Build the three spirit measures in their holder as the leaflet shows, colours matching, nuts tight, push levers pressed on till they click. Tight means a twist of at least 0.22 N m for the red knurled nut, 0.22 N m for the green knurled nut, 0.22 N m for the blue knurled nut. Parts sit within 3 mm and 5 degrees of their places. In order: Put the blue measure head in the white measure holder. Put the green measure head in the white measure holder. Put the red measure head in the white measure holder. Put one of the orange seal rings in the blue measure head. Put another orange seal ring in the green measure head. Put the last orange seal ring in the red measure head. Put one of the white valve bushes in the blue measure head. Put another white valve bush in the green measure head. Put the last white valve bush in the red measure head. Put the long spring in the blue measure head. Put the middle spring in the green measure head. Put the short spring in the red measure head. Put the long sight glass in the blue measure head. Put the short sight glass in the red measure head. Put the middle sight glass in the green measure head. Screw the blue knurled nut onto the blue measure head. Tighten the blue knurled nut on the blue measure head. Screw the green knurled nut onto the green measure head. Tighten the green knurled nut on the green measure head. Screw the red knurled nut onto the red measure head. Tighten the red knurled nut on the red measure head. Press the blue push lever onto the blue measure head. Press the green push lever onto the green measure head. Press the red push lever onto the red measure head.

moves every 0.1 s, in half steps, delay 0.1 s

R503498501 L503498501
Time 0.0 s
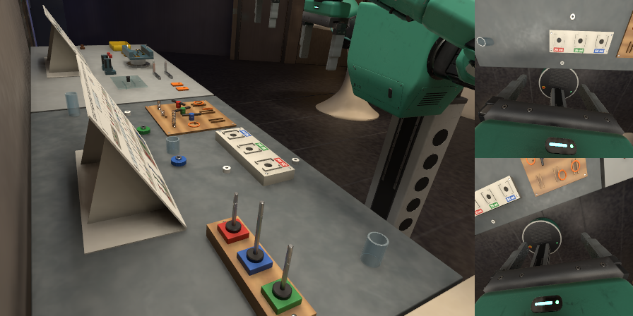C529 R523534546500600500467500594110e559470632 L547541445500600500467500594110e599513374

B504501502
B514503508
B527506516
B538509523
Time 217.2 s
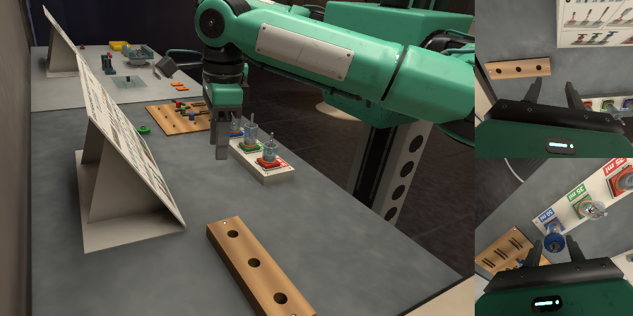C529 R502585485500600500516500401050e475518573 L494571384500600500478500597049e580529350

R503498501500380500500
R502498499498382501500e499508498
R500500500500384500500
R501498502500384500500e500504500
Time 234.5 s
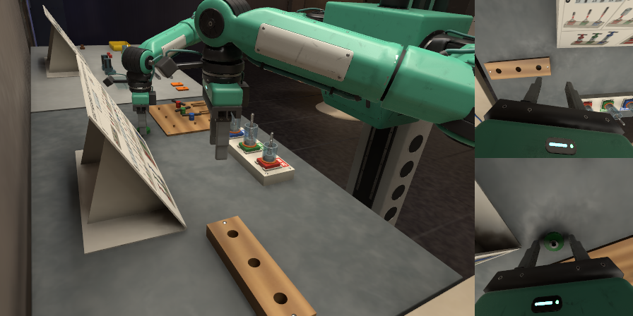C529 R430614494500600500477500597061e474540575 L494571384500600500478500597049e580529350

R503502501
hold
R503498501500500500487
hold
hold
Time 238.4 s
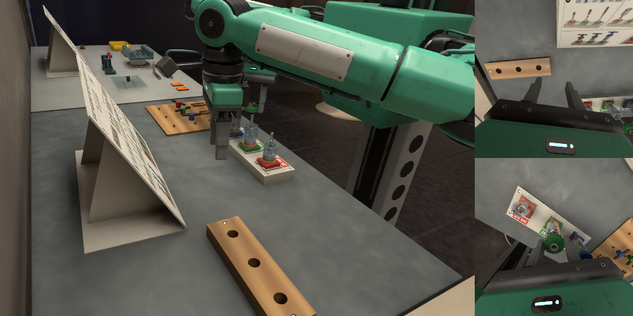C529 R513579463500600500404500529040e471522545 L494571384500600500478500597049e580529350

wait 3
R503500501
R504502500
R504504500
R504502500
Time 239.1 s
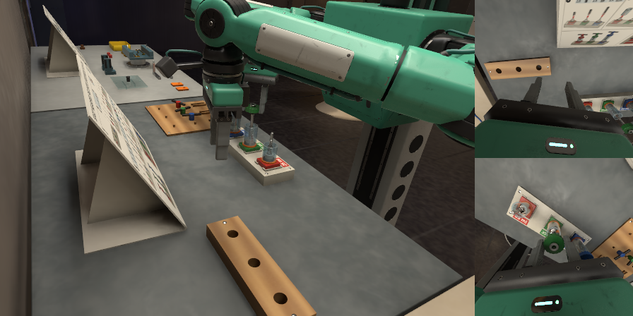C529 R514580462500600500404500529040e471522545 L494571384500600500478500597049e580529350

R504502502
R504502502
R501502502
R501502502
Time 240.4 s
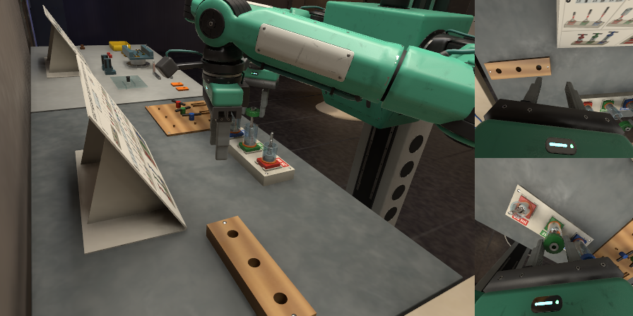C529 R514582462500600500404500529040e471524544 L494571384500600500478500597049e580529350

R499536503
R499524503
R501514502
R503504501500506500500
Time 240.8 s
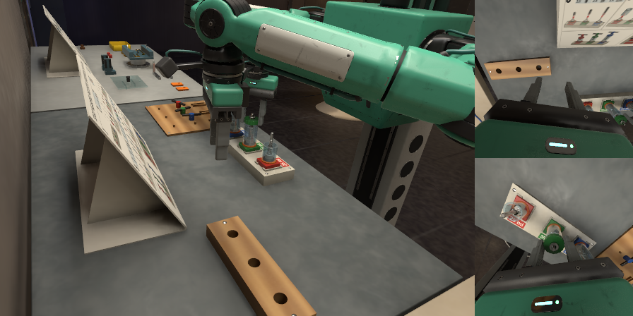C529 R514589463500600500404500529040e470528544 L494571384500600500478500597049e580529350

R501500502500534500500e502492496
R501500502500568500500
R501500502500596500500
R501500502500610500500
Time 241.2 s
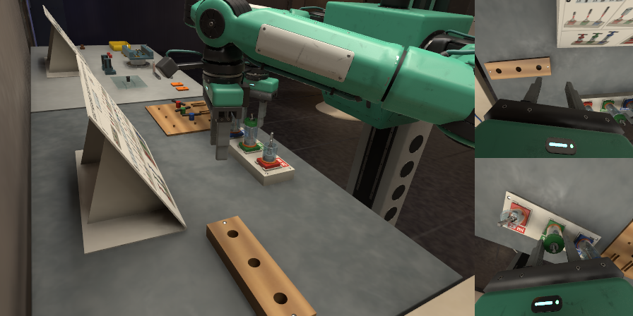C529 R514589462500600500414500551040e471527544 L494571384500600500478500597049e580530350

R501498502500616500500
R503498501500616500500e500494500
R501498502498614501500
R501498502498616501500
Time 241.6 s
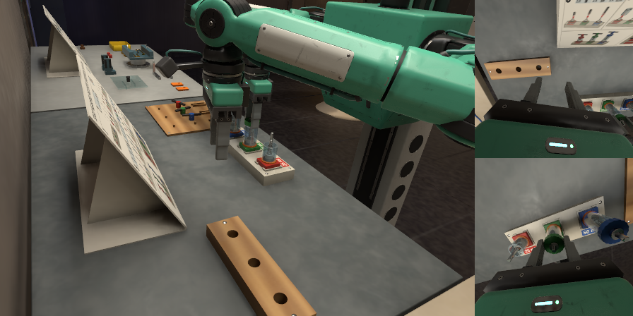C529 R514589463500600501479500598040e471526544 L494571384500600500478500597049e580530350

R501498502498616501500e502492499
R502498499500614500500
R502498499498614501500
R502498499498614501500
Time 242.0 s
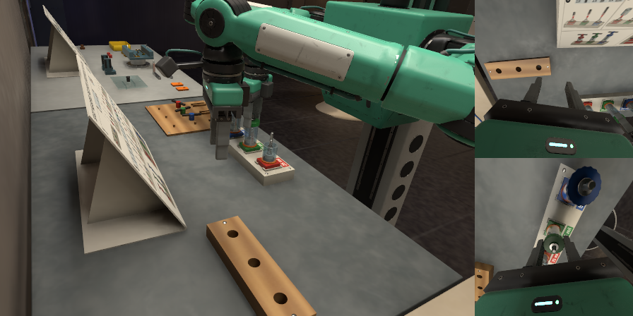C529 R514589463500600501560499580040e471524544 L494570384500600500478500597049e580529350

R502498499498614501500e499494503
R501498502498614501500
R501498502498616501500
R501498502498614501500e503488498
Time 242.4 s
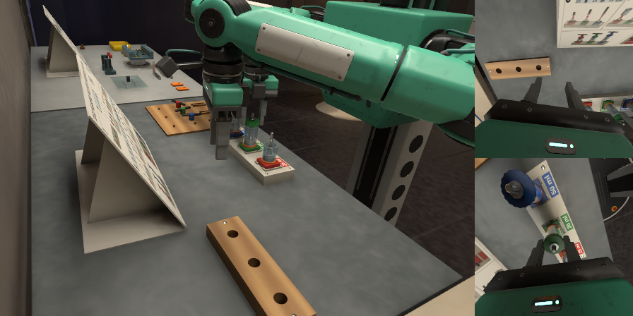C529 R514589463500600500600500509040e471523544 L494571384500600500478500597049e580529350

R500498500501616502500
R500498500501616502500
R500498500499616503500
R501500502499614503500
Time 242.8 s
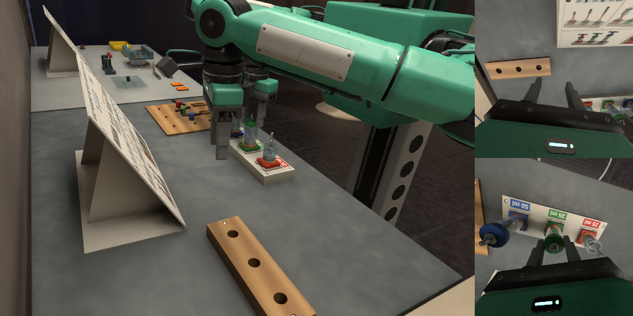C529 R514589463501600500572500431040e471521544 L494571384500600500478500597049e580529350

R501500502501614502500e501490497
R500500500500614500500
R500500500500614500500
R501500502500612500500e501490502
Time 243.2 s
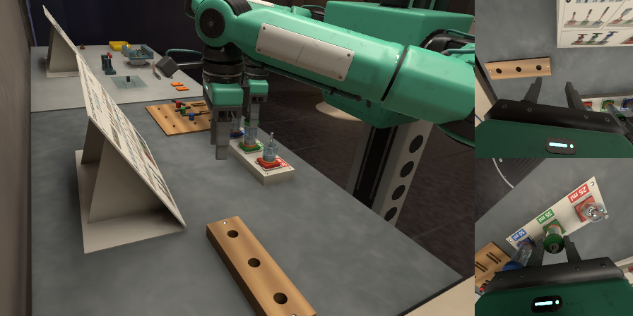C529 R514589463500600500498500400040e471520544 L494570384500600500478500597049e580529350

R501500502501592502500
R501500502501568502514
R501500502500538500510
hold
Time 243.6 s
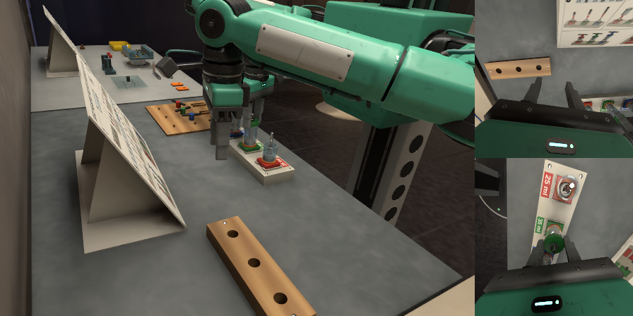C529 R514589463500600501435500424041e472518543 L494571384500600500478500597049e580529350

hold
R503498501500494500500
R503498501500464500500
R500498500498428501500
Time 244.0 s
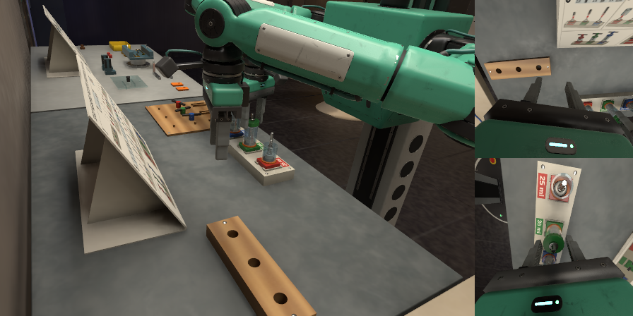C529 R514590463500600500432501427050e472518543 L494571384500600500478500597049e580529350

R500498500498402501500
R501498502500388500500e499508498
R502498503500384500500
R502498503500384500500
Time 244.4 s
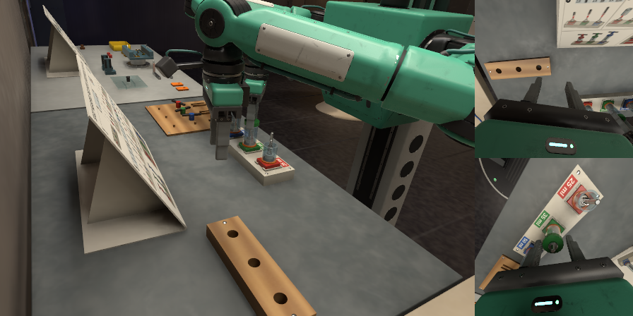C529 R514589462500600500492500400050e471520544 L494571384500600500478500597049e580529350

R501498502500382500500
R500498500500382500500e498506501
R501500502500382500500
R501500502498384501500
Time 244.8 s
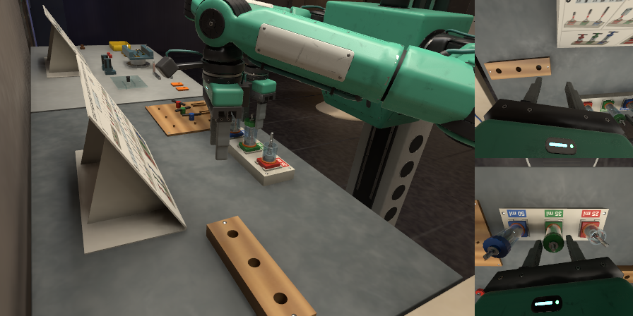C529 R514589463500600500571500429050e471521544 L494571384500600500478500597049e580529350

R501500502498382501500
R501498502500382500500e498508501
R501498502500384500500
R503498501500382500500
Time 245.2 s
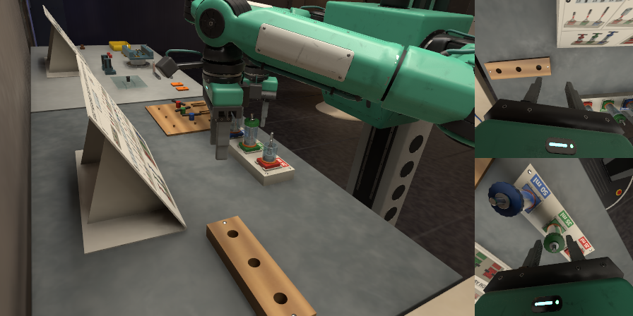C529 R514590463500600500600500508050e471524544 L494570384500600500478500597049e580529350

R503500501500382500500e501506497
R501500502500380500500
R501500502500382500500
R503498501500384500500
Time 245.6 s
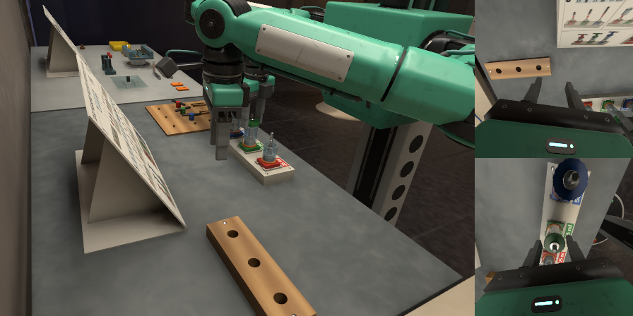C529 R514590463500600500558500582050e471525544 L494571384500600500478500597049e580530350

R503498501500382500500e498504501
R503498501500380500500
R501498502500382500500
R501498502500382500500
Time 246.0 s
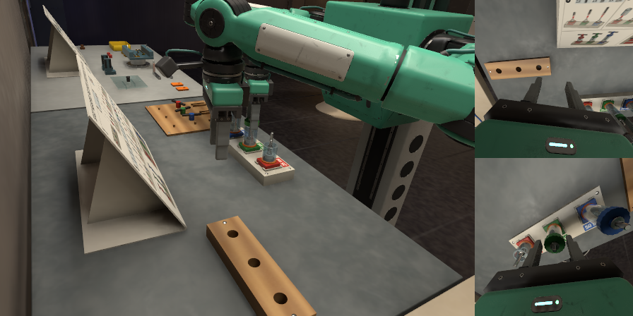C529 R514590462500600500476500597050e471526544 L494570384500600500478500597049e580529350

R500498500500382500500e501504495
R502498499500382500500
R503498501500382500500
R501498502500388500500e501504497
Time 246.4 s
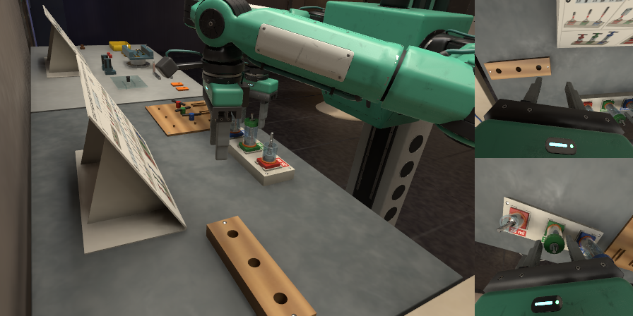C529 R514589462500600500410500544050e470527544 L494571384500600500478500597049e580529350

R501500502501406502500
R501498502500432500500
R504498502500462500500
R501498502500488500460
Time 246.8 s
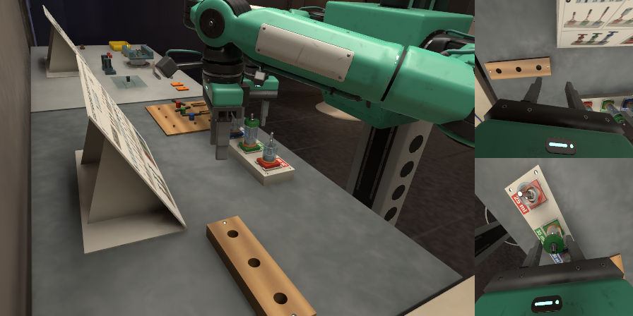C529 R514589462500600500403500477050e470528544 L494571384500600500478500597049e580529350

R501500502500498500460
R501500502498500501460
hold
hold
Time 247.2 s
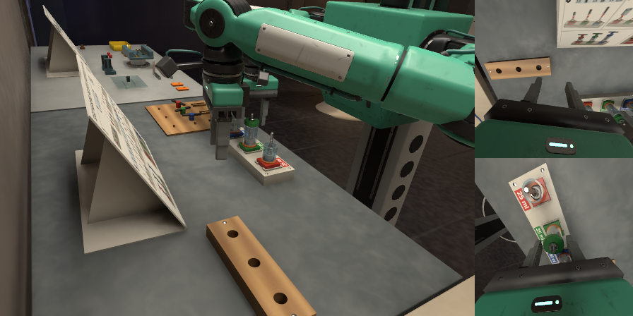C529 R514590462500600500404500471050e470528544 L494571384500600500478500597049e580529350

hold
R501498502500502500460
hold
hold
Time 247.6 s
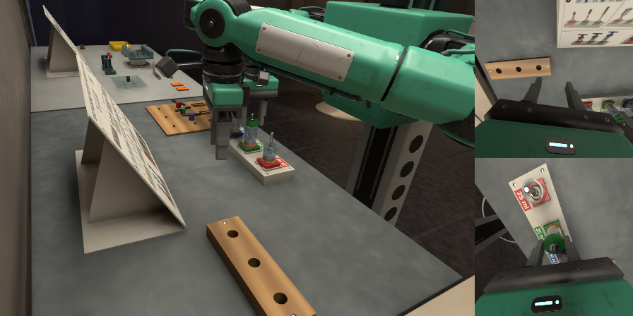C529 R514590462500600500404500471040e470528544 L494571384500600500478500597049e580529350

hold
R501498502500536500500
R501498502500574500500
R501498502500600500500e502490496
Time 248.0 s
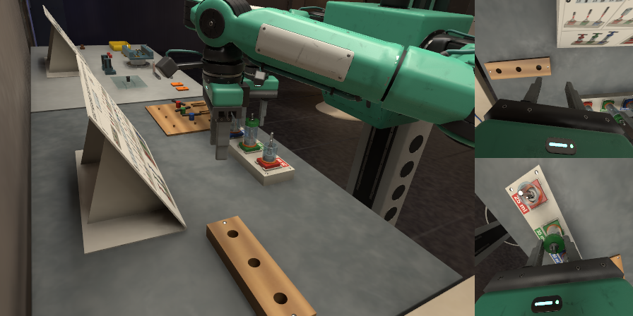C529 R514590462500600500401500489040e470528544 L494571384500600500478500597049e580529350

R501498502500610500500
R502498503500616500500
R502498503500616500500
R503498501500618500500
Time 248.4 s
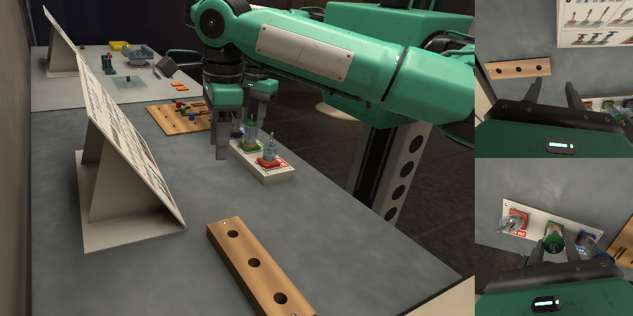C529 R514590463500600500423500564040e471527544 L494571384500600500478500597049e580530350

R503498501500620500500e501492495
R503498501500618500500
R503498501499618498500
R501498502497620499500
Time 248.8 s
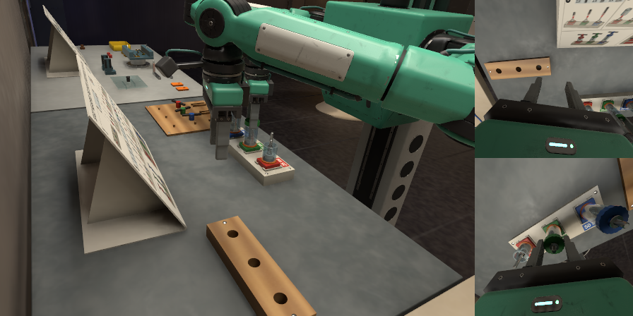C529 R514590463500600501499499600040e471525544 L494571384500600500478500597049e580529350

R501498502498618501500e501492502
R501498502498618501500
R503498501500618500500
R500498500500618500500e502494496
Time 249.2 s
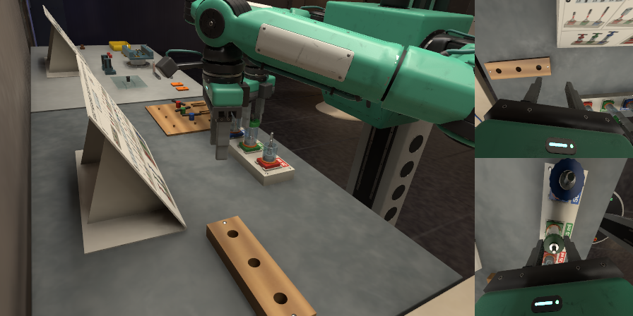C529 R514590463500600500576500564040e471524544 L494571384500600500478500597049e580529350

R500498500499616503500
R503498501499616503500
R503498501499618503500
R500500500498620501500e502492496
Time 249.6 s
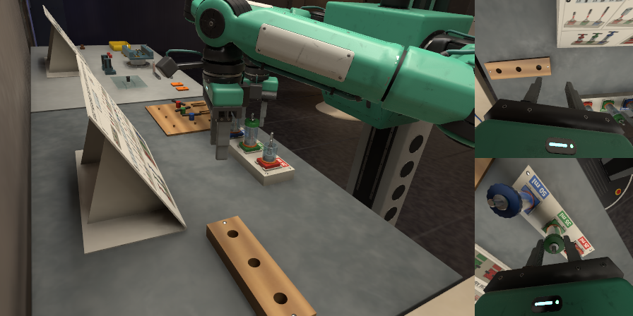C529 R514590463500600500599500484040e471523544 L494571384500600500478500597049e580530350

R500500500500620500500
R503500501500618500500
R503500501500618500500e502490496
R503500501500618500500
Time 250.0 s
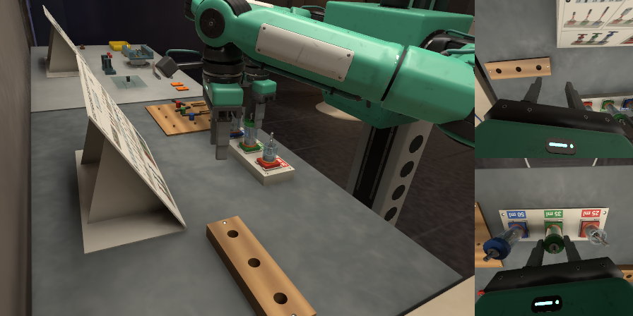C529 R514590463500600500551500414040e471522544 L494571384500600500478500597049e580529350

R500500500500618500500
R500498500498618501500
R500498500498616501500
R501498502498596501500e501492502
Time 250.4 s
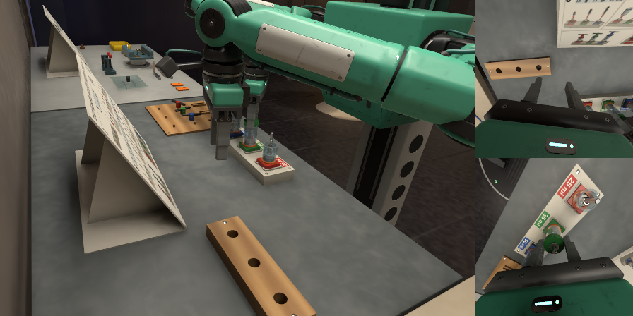C529 R514590463500600500468500405040e471519543 L494571384500600500478500597049e580529350

R501498502500568500515
R501498502500536500509
hold
R501498502498502501500
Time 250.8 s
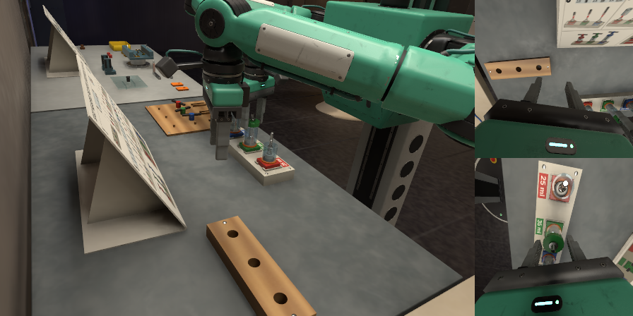C529 R514590463500600500432501427049e472518543 L494571384500600500478500597049e580529350

R503498501498494501500
R503498501500464500500
R503500501500428500500
R501500502500402500500
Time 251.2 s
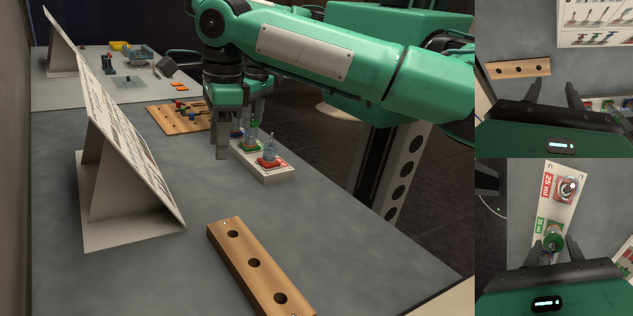C529 R514590463500600500446500416049e472518544 L494571384500600500478500597049e580529350

R501500502500390500500e498506501
R501498502500384500500
R501498502500380500500
R501498502500382500500
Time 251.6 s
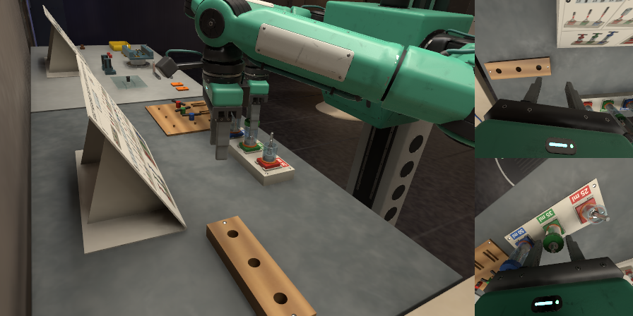C529 R514590463500600500524500403049e471520544 L494571384500600500478500597049e580529350

R501498502498382501500e500508500
R501498502498382501500
R502498503500380500500
R501498502500384500500e498508501
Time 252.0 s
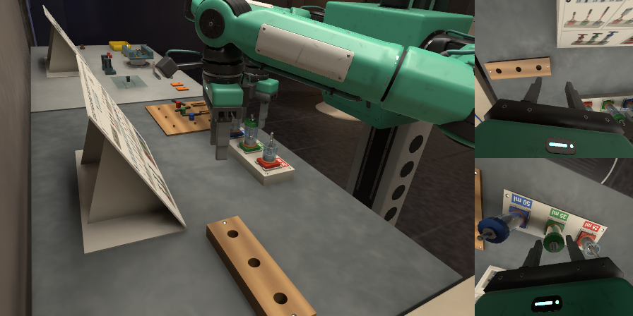C529 R514590463500600500590500456049e471522544 L494571384500600500478500597049e580530350

R501500502500382500500
R501500502500382500500
R501500502500384500500e500506500
R501498502500384500500
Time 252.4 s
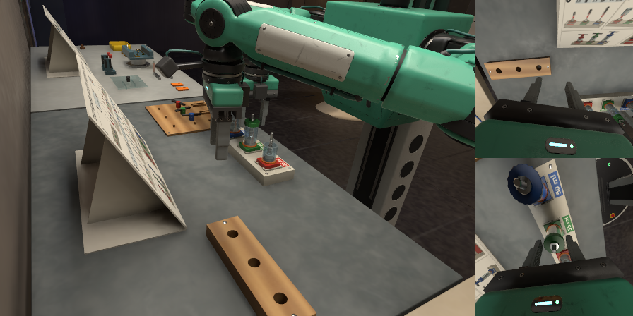C529 R514590463500600500592500540049e471524544 L494571384500600500478500597049e580529350

R501498502500382500500
R501498502500382500500
R501500502500382500500e501508497
R503500501500384500500
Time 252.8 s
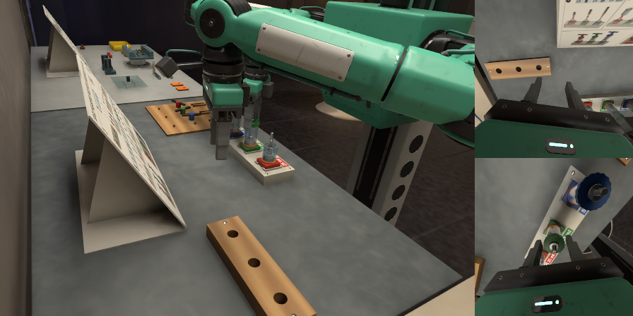C529 R514590463500600500528500596049e471525544 L494571384500600500478500597049e580529350

R503498501500384500500
R501498502500382500500e500506500
R501498502500380500500
R502498499500382500500
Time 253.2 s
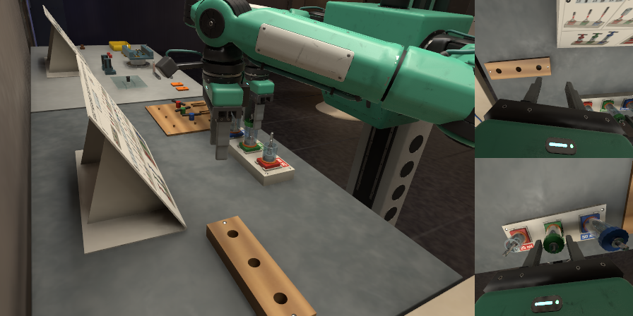C529 R514590463500600500446500584049e471527544 L494571384500600500478500597049e580529350

R502498499500382500500
R502498499500382500500e501502495
R501500502500384500500
R501498502500406500500
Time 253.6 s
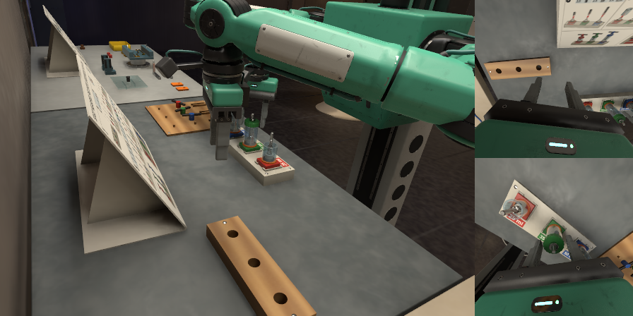C529 R514590462500600500401500512049e470528544 L494571384500600500478500597049e580530350

R501498502500434500500
R501498502501464502500
R501500502501488502460
R503498501500498500460
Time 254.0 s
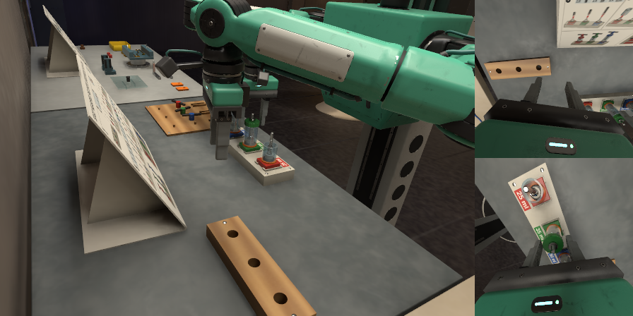C529 R514590462500600500404500471049e470529544 L494571384500600500478500597049e580530350

R503498501500500500460
R501498502500500500490
R501498502500500500490
R501498502500502500490
hold
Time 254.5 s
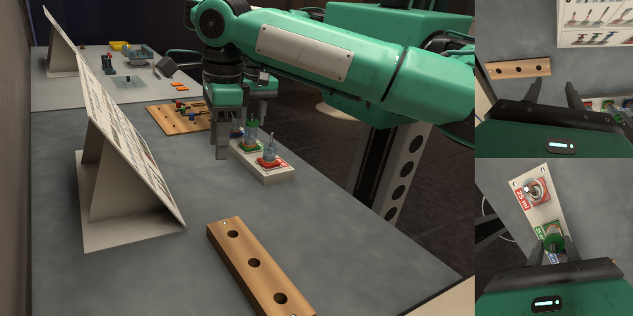C529 R514590462500600500405500470041e470529544 L494571384500600500478500597049e580530350

hold
hold
hold
R502498503498536501500
R502500503498574501500e502494499
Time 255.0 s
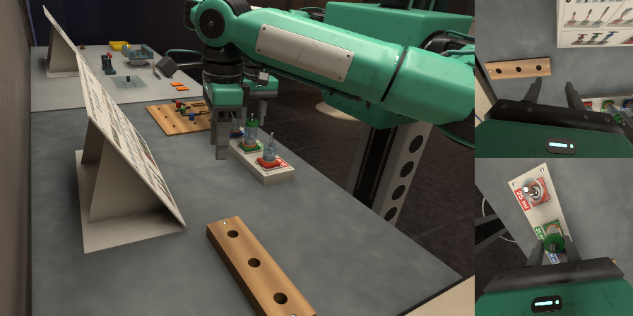C529 R514590462500600500404500474041e470529544 L494571384500600500478500597049e580530350

R502498503500598500500
R501498502500610500500
R501498502500616500500
R503498501500620500500e501494497
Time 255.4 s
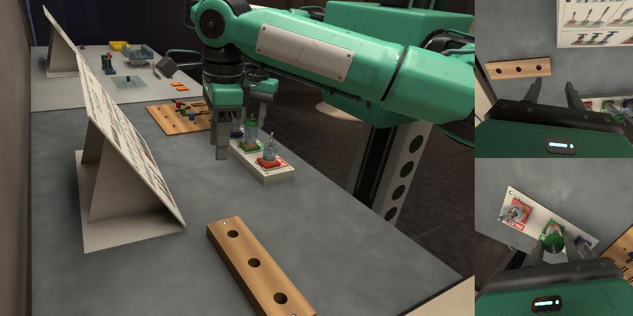C529 R514590463500600500411500546041e470527544 L494571384500600500478500597049e580529350

R503500501500618500500
R503500501498616501500
R503498501497616499500e500496504
R501498502497620499500
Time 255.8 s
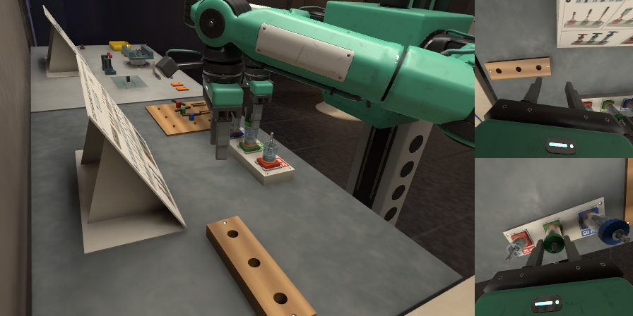C529 R514590463499600501477499597041e471526544 L494571384500600500478500597049e580529350

R503498501497620499500
R503498501498618501500e499496503
R502498499498618501500
R502500499500620500500
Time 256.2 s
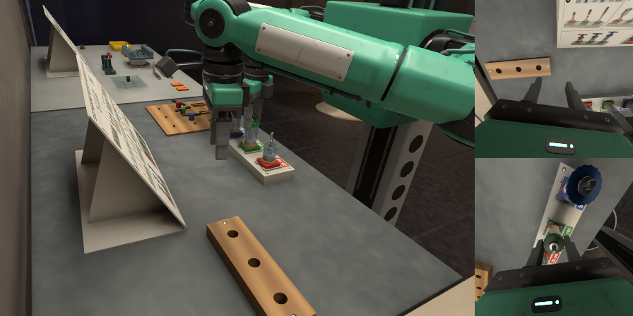C529 R514590463500600500560500580041e471525544 L494570384500600500478500597049e580529350

R501500502500618500500e502492499
R501498502498620501500
R503498501499618503500
R501498502501618502500
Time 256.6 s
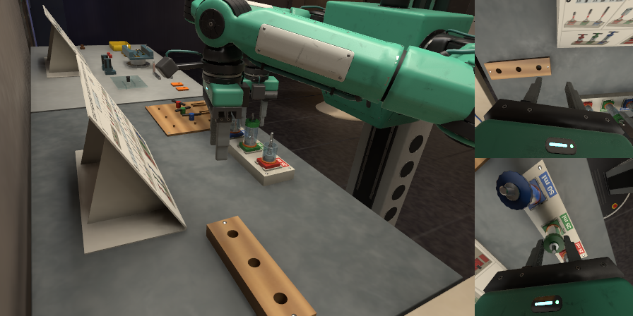C529 R514590463501600500600499506041e471524544 L494571384500600500478500597049e580529350

R501500502501618502500e501492497
R501500502500618500500
R501500502501618502500
R501500502501618502500e501492495
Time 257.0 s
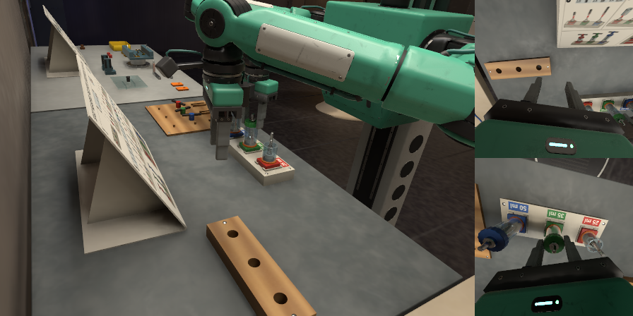C529 R514590463500600500569499427041e471522544 L494571384500600500478500597049e580529350

R501500502501618502500
R501500502500620500500
R501500502500618500500e502490496
R501500502502616499500
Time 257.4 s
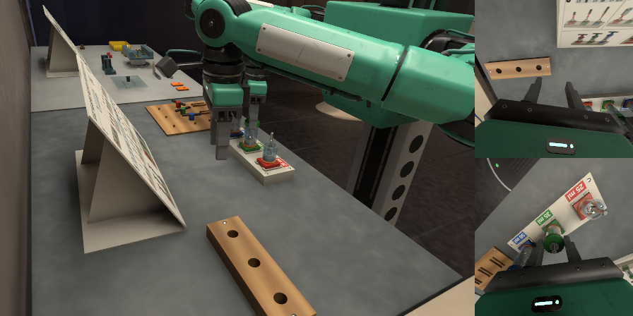C529 R514590463500600499488499401041e471521544 L494571384500600500478500597049e580529350

R501500502502594499500
R501500502502568499514
R502500503500536500509
R503500501500514500500
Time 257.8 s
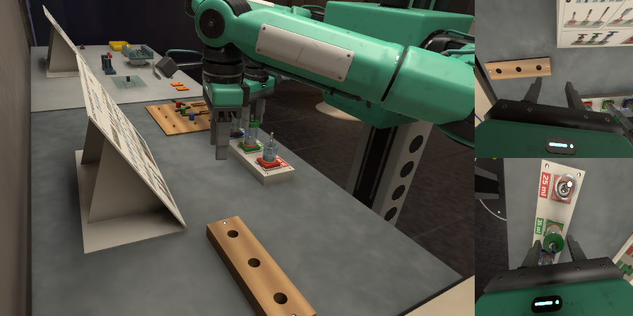C529 R514590463500600500434500425055e471519544 L494571384500600500478500597049e580529350

R503498501
R503498501500494500500
R501498502500462500500
R501498502500426500500
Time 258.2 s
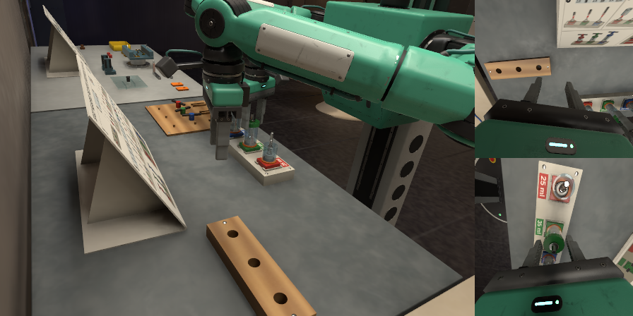C529 R514590463500600500435500424050e472519543 L494571384500600500478500597049e580529350

R501498502500400500500e501502497
R501498502500388500500
R503498501500380500500
R503500501500378500500
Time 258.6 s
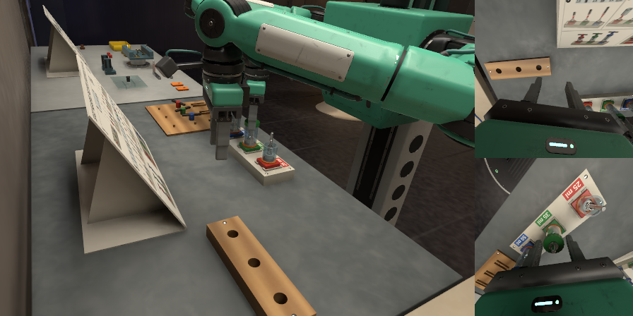C529 R514590463500600500504500400050e471520543 L494571384500600500478500597049e580529350

R501498502498380501500
R501498502498380501500e500508500
R501498502500380500500
R503498501500378500500
